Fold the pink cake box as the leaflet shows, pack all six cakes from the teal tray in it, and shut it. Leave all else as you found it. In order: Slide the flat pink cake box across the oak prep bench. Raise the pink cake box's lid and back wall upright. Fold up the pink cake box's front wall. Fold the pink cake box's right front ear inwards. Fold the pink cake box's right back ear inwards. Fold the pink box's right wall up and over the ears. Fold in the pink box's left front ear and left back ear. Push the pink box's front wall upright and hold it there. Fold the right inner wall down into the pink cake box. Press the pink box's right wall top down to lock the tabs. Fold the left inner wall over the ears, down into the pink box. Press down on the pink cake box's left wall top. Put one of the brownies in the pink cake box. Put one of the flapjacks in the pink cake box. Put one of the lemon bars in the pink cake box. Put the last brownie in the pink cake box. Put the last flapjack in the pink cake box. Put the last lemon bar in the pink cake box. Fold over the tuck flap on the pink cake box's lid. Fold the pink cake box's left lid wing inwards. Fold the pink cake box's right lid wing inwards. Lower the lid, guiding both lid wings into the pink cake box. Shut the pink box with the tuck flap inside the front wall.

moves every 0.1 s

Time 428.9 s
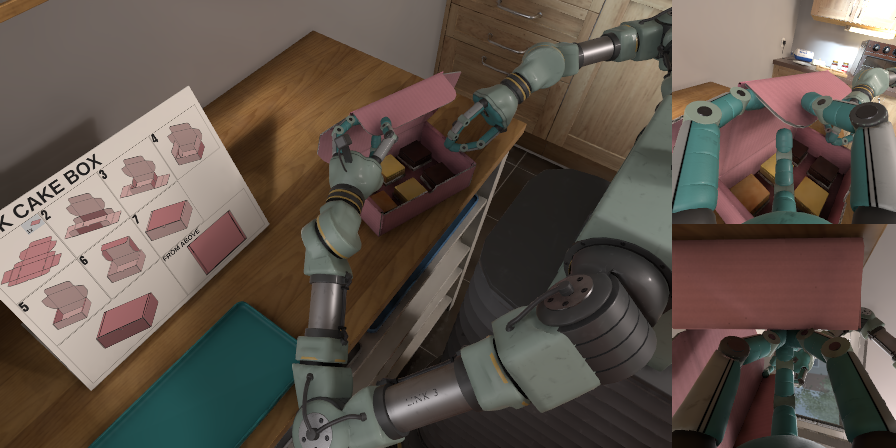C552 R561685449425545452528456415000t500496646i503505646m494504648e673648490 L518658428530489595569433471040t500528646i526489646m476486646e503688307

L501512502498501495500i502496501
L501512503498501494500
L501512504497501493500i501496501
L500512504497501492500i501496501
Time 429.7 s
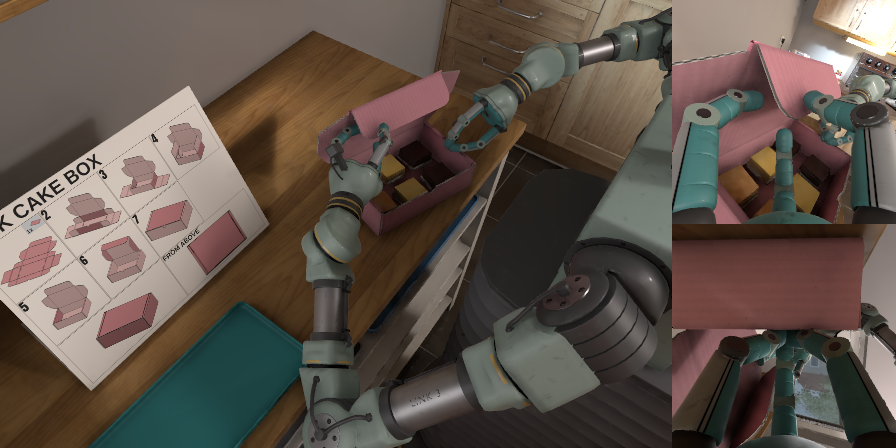C552 R561685449425545452528456415000t500496646i503505646m494504648e673648490 L518665430530489595557422473042t500529647i525485647m476486646e506693308

Li500499500
Lt500495498
Li499500500
hold
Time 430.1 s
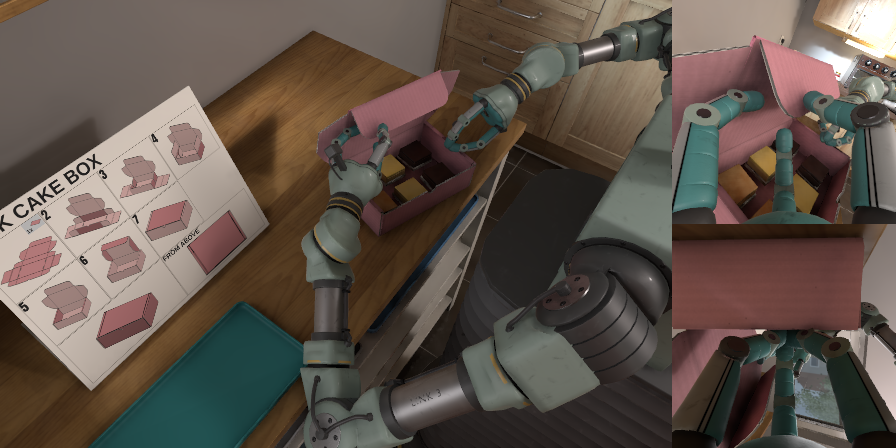C552 R561685449425545452528456415000t500496646i503506646m494504648e673648490 L518665431530489595556421473042t500529647i525485647m476486646e506693308

L501501500499500499500t500495499
L502497497498501496500t500494499
L503493494497501492500
L502489493497501490500i500501499
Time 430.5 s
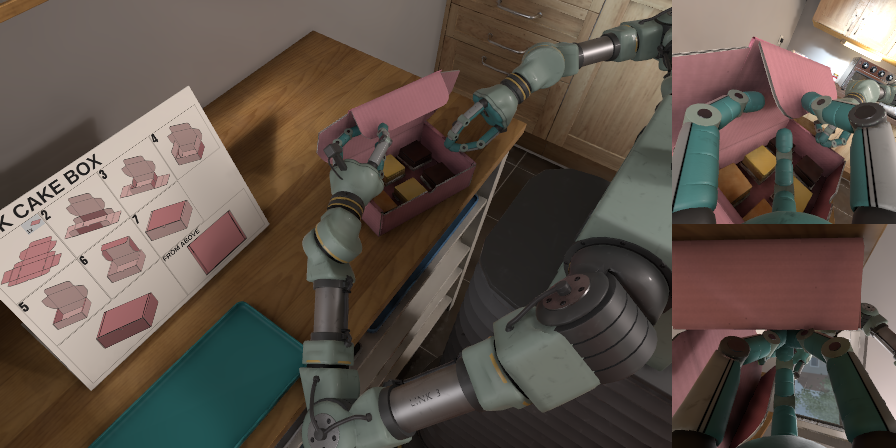C552 R561685449425545452528455415000t500496646i503506646m494504648e673648490 L518664430530489595551418474040t500527647i524485647m476486646e506693308

L501487492497501489500
L498486491497501489500
L494486490497501490500t500497498
L491487488497501491500
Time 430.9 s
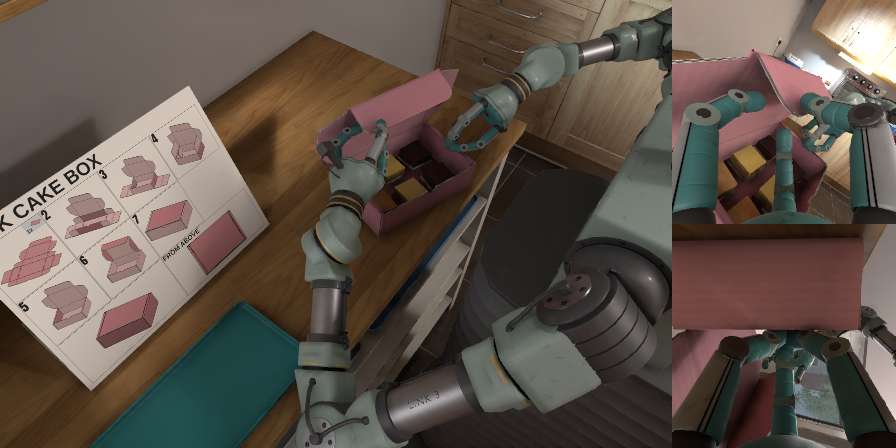C552 R561685449425545452528455415000t500496646i503506646m494504648e673648490 L517660427529488595541412477039t500526646i524486646m476486646e504690305

L489488487497501492500t500499499
L488488484498501494500
L487489481
L485491480498501500500t500499500
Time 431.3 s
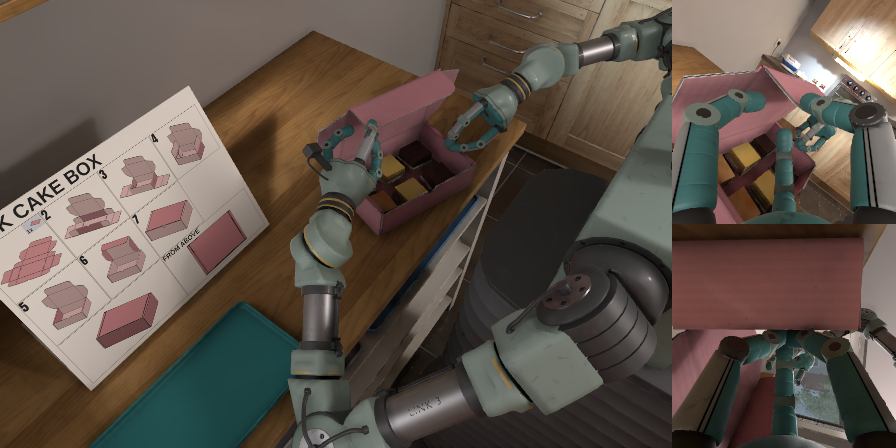C552 R561685449425545452528455415000t500496646i503506646m494504648e673648490 L513657422529489595536409478039t500526646i524486646m476486646e503687301

L482495481496502502500t500500501
L478502484492504505500t500502500
L475510487488506507500t500502500
L473518490485507508500t500502500
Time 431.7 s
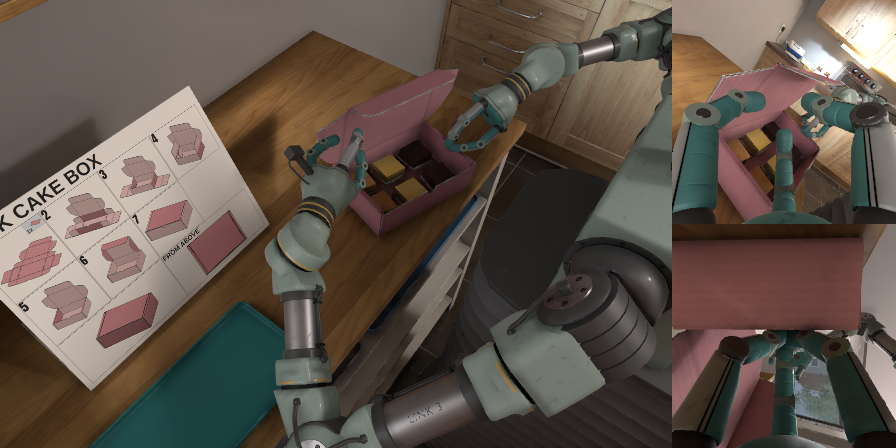C552 R561685449425545452528456415000t500496646i503506646m494504648e673648490 L507658417534499594540409485040t500527646i524486646m476486646e501683297

L474522494484507509500
L476521499485508509500
L479517504487509509500
L480512509490510509500
